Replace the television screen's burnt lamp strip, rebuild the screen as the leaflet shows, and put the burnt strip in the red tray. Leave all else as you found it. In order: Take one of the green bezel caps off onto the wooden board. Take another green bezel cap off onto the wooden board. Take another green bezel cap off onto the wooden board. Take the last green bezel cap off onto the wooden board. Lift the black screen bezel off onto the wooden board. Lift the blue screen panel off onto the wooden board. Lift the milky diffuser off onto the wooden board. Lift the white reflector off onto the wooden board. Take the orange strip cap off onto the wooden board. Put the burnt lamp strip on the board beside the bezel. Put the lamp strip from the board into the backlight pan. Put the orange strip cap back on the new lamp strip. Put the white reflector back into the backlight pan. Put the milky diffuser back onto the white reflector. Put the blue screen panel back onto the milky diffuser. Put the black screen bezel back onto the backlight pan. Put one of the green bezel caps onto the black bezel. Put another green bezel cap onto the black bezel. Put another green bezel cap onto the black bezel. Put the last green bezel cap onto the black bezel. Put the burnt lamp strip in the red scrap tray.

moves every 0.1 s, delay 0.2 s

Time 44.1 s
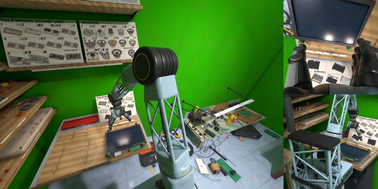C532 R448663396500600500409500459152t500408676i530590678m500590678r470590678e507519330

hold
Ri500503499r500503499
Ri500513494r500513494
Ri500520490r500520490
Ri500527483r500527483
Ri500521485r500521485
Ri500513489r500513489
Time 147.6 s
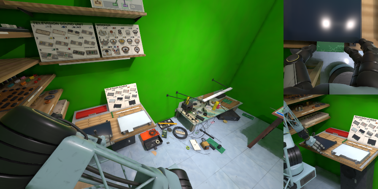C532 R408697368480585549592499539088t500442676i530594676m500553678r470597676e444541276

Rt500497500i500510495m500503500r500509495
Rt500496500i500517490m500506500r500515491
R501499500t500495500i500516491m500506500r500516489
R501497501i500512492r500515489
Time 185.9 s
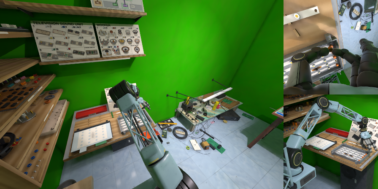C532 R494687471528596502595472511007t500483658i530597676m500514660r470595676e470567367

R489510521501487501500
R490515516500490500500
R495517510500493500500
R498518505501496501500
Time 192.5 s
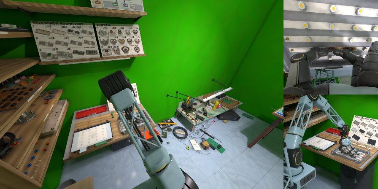C532 R471700425510599504591489540013t500481658i530623658m500517660r470624657e468545345

Rt500505500
Rt500504500i500502498m500495500
Rt500500499m500498499
Rt500503497i500499500m500494496r500496504
Rt500505496i500496503m500490494r500493506
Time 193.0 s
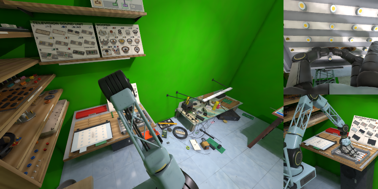C532 R471700425510599505591489540007t500484658i530622659m500514661r470624657e468545345

Rt500506496i500493506m500489494r500493506
Rt500507496i500494505m500488494r500492506
Ri500495503r500492506
Ri500496503r500492506
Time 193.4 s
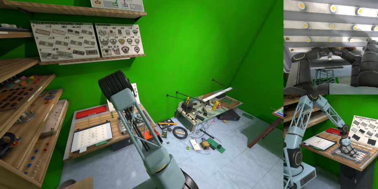C532 R471700425510599505591489540007t500484658i530615665m500514660r470619662e468545345

Ri500498501r500492505
Rr500492505
Rr500493504
Ri500496502r500493504
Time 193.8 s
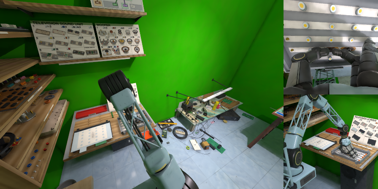C532 R471700425510599505591489540006t500484658i530608670m500514660r470609669e468545345

Ri500494503r500494503
R500499501i500494504
R500498501i500494503r500495503
R499495500r500495503
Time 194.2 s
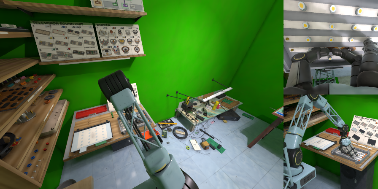C532 R471700425511599505591488540006t500484658i530605672m500514660r470603673e468545345

R499490500
R500484500i500497501r500499500
R500479500
R497473500i500496501
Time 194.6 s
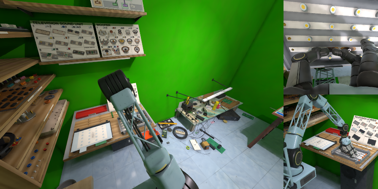C532 R471697425510599505591489540006t500484658i530599675m500513660r470597676e469543343

R491471500r500498501
R479476499
R468483500
R457491501
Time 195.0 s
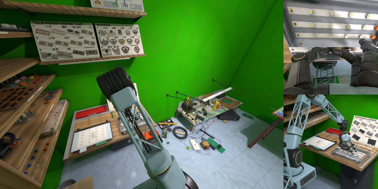C532 R469688425510599505591489540006t500484658i530594676m500513660r470597675e470539338

R449495502
R444498502
R443499503
R444501503
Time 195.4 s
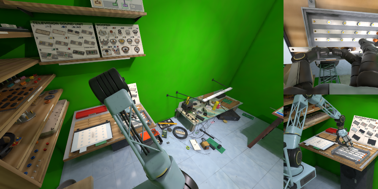C532 R452683425510599505591489540006t500484658i530594676m500513660r470595676e464541334

R446501503
R445500501
R445499501
R444500500
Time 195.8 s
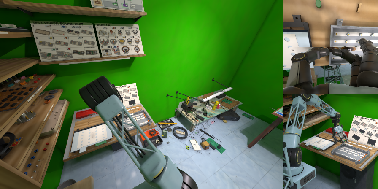C532 R426682426511599504591488540006t500484658i530594676m500513660r470595676e451551333

R444501501
R444500502
R445500504
R444501504
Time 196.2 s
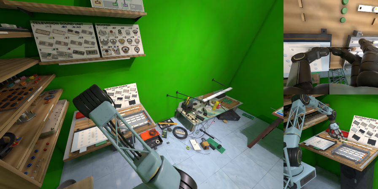C532 R405682426511599504591488540006t500484658i530594676m500513660r470595676e444559333

R444503503
R445504502
R449506502
R458512502
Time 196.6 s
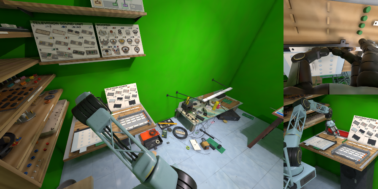C532 R381683428511599504591488540006t500484658i530594676m500513660r470595676e436574336

R468518502
R480521502
R489520501
R496515500
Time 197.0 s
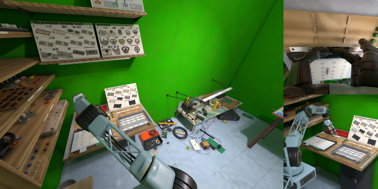C532 R361688428511599504591488540006t500484658i530594676m500513660r470595676e430596343

R499509500
hold
hold
hold
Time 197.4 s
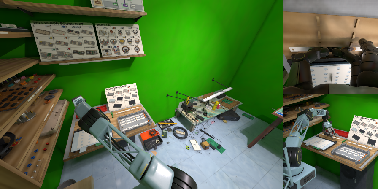C532 R359694428511599504591488540006t500484658i530594676m500513660r470595676e429599343

hold
R501503500
R501507501
R501510501499500501500
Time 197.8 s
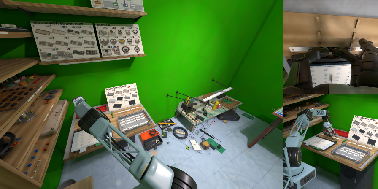C532 R359694428510599505591489540006t500484658i530594676m500513660r470595676e429599343

R501511500
R501508500500500501500
R500505500
hold
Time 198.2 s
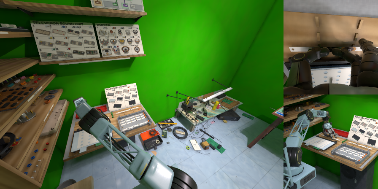C532 R360698428510599504591490540006t500484658i530594676m500513660r470595676e430600344

hold
Rt500505497m500491495
Rt500502499m500497498
Rt500499500m500501500
hold
Rt500498500m500501500
Rt500498500m500502500
Rt500496500i500502499m500504500r500502499
Rt500497500i500507497r500507497
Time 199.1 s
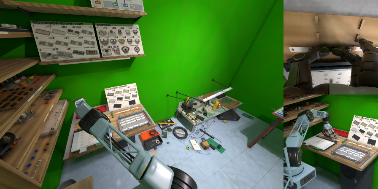C532 R360699428509600504591490540009t500483658i530594676m500514660r470595676e429600344

Ri500515492m500502500r500517490
Ri500517491r500520487
Ri500514491r500514491
R501498500i500510493r500508494
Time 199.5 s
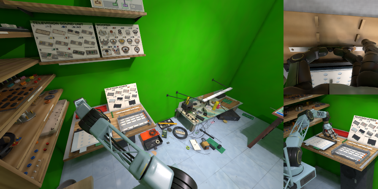C532 R360699428509600504591490540015t500480658i530604671m500518660r470606671e429600344

R501496500
R501491500i500506496r500504497
R502486500i500506496r500505496
R506478503t500501500i500505496r500505496
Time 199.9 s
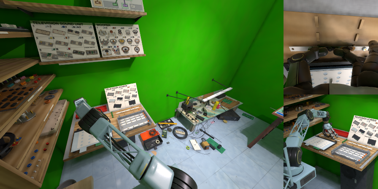C532 R360698428509600504591490540015t500480658i530617663m500518660r470617663e429600344

R511473507i500503497
R521473512i500502498r500504496
R531479516i500502498m500499500
R541486521e512476503
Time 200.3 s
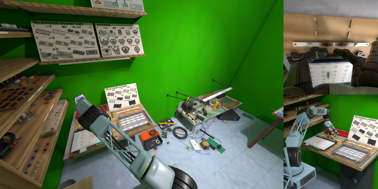C532 R363689430509600504591490540014t500480658i530623658m500518660r470622659e431594343

R547493524r500503497e514478505
R549498525500500499500r500503497
R549499527
R548499527
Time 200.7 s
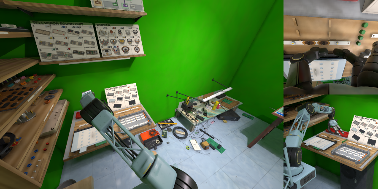C532 R383684441509600504591490540013t500480658i530624657m500517660r470621661e438582346

R549498526r500503497
R549498526
R549499526r500503497
R550501526r500503497
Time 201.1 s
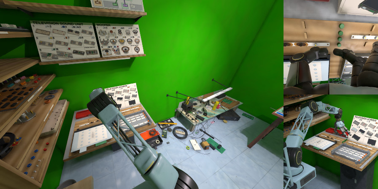C532 R401684451509599504591490541013t500480658i530624657m500517660r470619662e444577350

R550500527r500503497
R550500527500500499500r500503497
R549501526
R546503525
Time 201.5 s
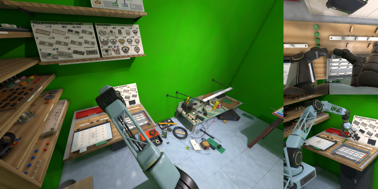C532 R425684464510599504591490541013t500480658i530624657m500517660r470617664e455574359

R543504524
R535507519
R525509514r500506495
R515509508
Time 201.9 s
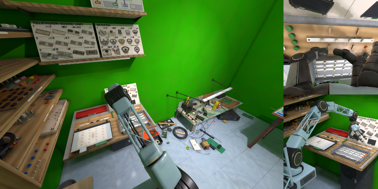C532 R441685473510599504591489541013t500480658i530624657m500517660r470616665e461574365

R508508504r500505496
R503505501r500505496
Rr500505496
Rr500505496
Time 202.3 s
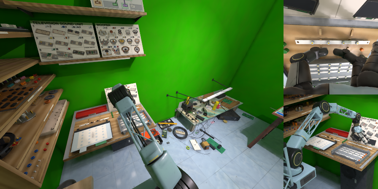C532 R447689476510599504591489541013t500480658i530624657m500517660r470620661e465576369

hold
hold
R498505501r500502498
R497510502501500500500
R497516503
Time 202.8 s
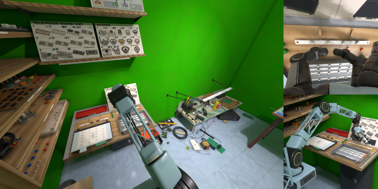C532 R447689476510599504591489541013t500480658i530624657m500517660r470623659e465576369

R498518503
R499517502
R499513500
R499507500
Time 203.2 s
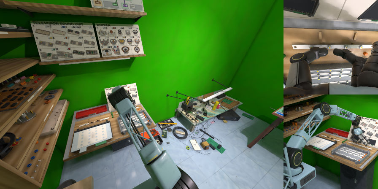C532 R446696477510599505591489541013t500480658i530624657m500517660r470623659e464580371

R500504500
hold
hold
Rt500502500m500498500r500502498
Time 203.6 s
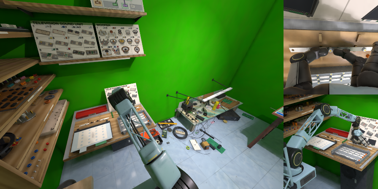C532 R445699477510599505591489541013t500480658i530624657m500517660r470623659e463583371

Rt500505500m500495500
Rm500495500
Rt500504500m500495500
Rt500499500m500499500
Rt500502498i500498502m500495497r500501499
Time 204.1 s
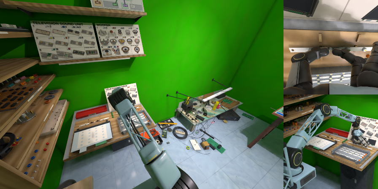C532 R445699477510599505591489541007t500484658i530624657m500514661r470622659e463583371

Rt500505496i500494505m500491494r500497502
Rt500507496i500493506m500488493r500494505
Ri500492506r500493506
Ri500492506r500494504
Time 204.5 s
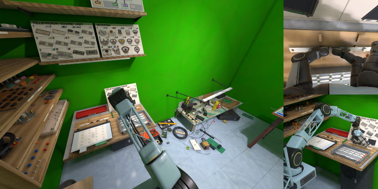C532 R446699477510599505591489541006t500483658i530620661m500513661r470616664e463583371

Ri500492506r500495503
Ri500492505r500495503
Ri500492505r500493504
Ri500492505r500492504
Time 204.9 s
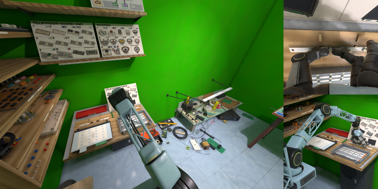C532 R445699477510599505591489541006t500483658i530610668m500513661r470609669e463583371

Ri500492505r500493504
Ri500492504r500494503
R500499500i500494503r500494503
R500497500
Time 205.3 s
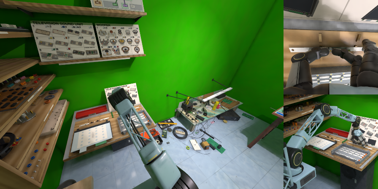C532 R445699477510599505591489541006t500483658i530601673m500513661r470601673e463583371

R500491500i500496502r500496501
R501486499
R501478499
R501474497
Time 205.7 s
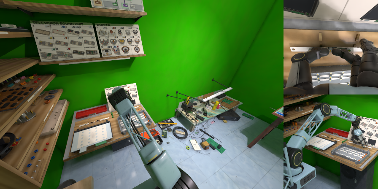C532 R446696477510599505591489541006t500483658i530595676m500513660r470594676e464581371

R504473491
R509475481e498473482
R515482469e498465475
R519489460
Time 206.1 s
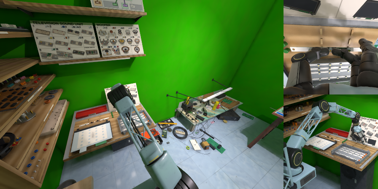C532 R447686474510599505591489541006t500483658i530595677m500513660r470594676e465575368

R523495454
R524498450
R525500449
R525500449499500500500
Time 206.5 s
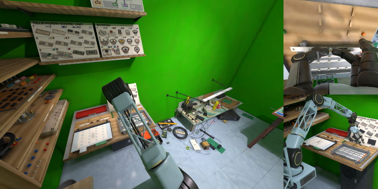C532 R457683455510599506591489541006t500483658i530595677m500513660r470594676e466554353

R525502451
R522505455
R518512463
R513517473
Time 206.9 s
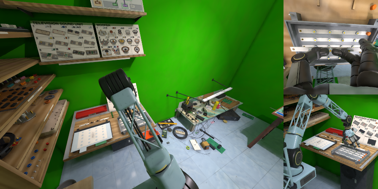C532 R467684434509599505591490541006t500483658i530595677m500513660r470594676e470541342

R507521484
R503520492499500500500
R501516497
R501509500
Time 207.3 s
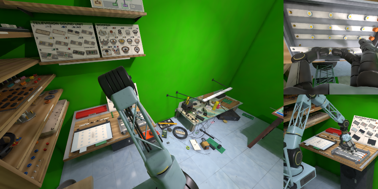C532 R471692426509599505591490541006t500483658i530595677m500513660r470594676e471541341

R500504500
hold
hold
hold
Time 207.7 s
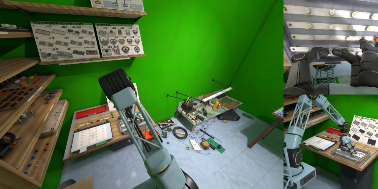C532 R471694426509599504591490541006t500483658i530595677m500513660r470594676e470542342

R501502500
R501504500499500501500
R502507500499500502500
R502508500499500503500
R501507499499500502500
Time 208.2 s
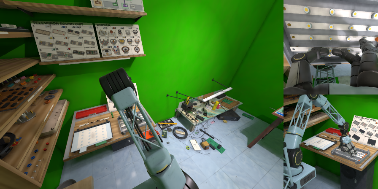C532 R471695426508600504591491541006t500483658i530595677m500513660r470594676e470543343

R500506500
R499505500
R500505499
R501504499
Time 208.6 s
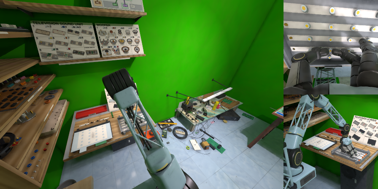C532 R471699426506600503591493541006t500483658i530595677m500513660r470594676e472544346

R500504499
R500504499
hold
R501503500
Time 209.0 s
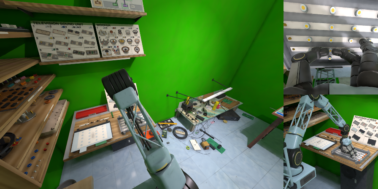C532 R471700425507600503591492541006t500483658i530596676m500513660r470595675e471544346

hold
R500500500500500500500
hold
hold
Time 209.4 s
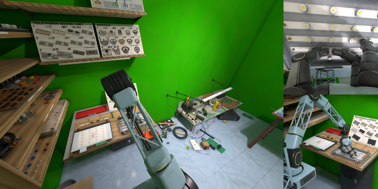C532 R471700425508600504591491541006t500483658i530596676m500513660r470595675e470545346

hold
hold
hold
Rt500506497m500491495
Rt500502499i500499500m500497499
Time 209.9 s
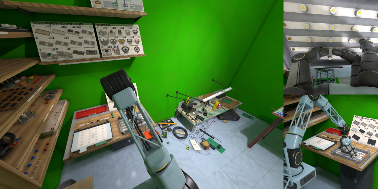C532 R471700425508600504591491541006t500483658i530595676m500513660r470595676e470545345

Rt500499500i500500501m500501500
Ri500500501
Rt500498500i500499500m500501500
Rt500498500i500499500m500502500
Rt500496500i500502499m500504500r500502499
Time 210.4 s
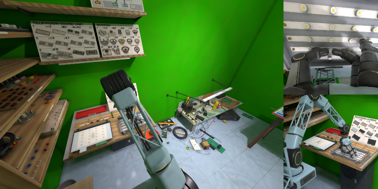C532 R471699425508600504591491541007t500483658i530596677m500513661r470595676e470545345

Rt500497500i500502499m500504500
Rr500503499
Ri500501499
Rr500501500
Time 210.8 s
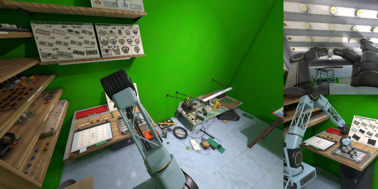C532 R471700425508600504591491541015t500479658i530597675m500518661r470598675e470545345

R501500500499500501500r500499500
R501499500499500502500
R502495500
R502490500
R501482504i500506497r500506497
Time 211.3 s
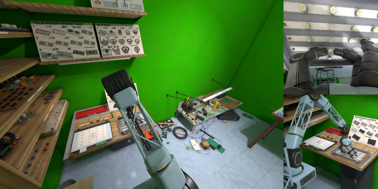C532 R471699425507600503591492541016t500479658i530598675m500518661r470597674e471544346

R502477510500500499500t500501500i500515491r500517491
R505476520500500498500i500519488r500517490
R507480529501501497500i500518488r500517488
R510487540502501496500i500511492r500511492
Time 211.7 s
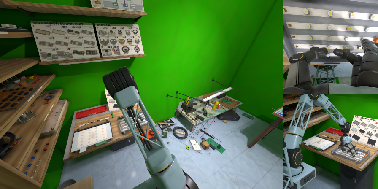C532 R472693427507600503591493541016t500479658i530604672m500518661r470604671e473541344

R512494546502500495500i500507494r500509493
R512498550502500495500
R513500552502500495500i500503497r500503498
R514500552503500495500
